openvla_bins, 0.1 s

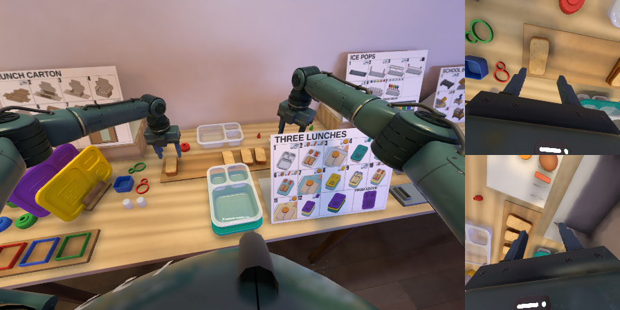R 210 -70 643, 0 71 70, 68 52 -53, 62. L -245 -2 680, 0 72 70, 99 -7 7, 62. Base. Head 6 45. Camera 579, 0 -71 -70

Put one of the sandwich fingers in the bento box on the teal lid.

128 128 128 128 128 128 145 125 129 132 129 124 123 144 128 128 128 128 128
